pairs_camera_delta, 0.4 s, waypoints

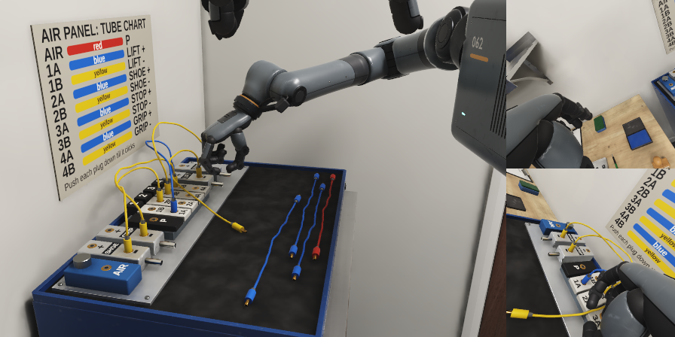R -65 10 986, -2 96 28, -92 8 -37, 6, tips 17 30 108, 25 62 109, 6 44 75, -13 41 66. L 42 -102 304, 0 94 35, 100 0 -1, 96, tips 17 13 122, 29 -106 123, 6 -107 125, -18 -107 121. Base. Camera 453, 0 -94 -35

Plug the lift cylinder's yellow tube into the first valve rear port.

R: position x=+21 y=+55 z=-34 rotation rx=-12.2 ry=+1.8 rz=-13.3 thumb thumb_x=+0 thumb_y=-2 thumb_z=+0 index index_x=+0 index_y=+0 index_z=+0 middle middle_x=+0 middle_y=+0 middle_z=+0 ring ring_x=+0 ring_y=+0 ring_z=+0 | L: position x=+0 y=+0 z=+0 rotation rx=-0.1 ry=+0.1 rz=-0.2 | base forward=+0 left=+0 turn_left=-0.1
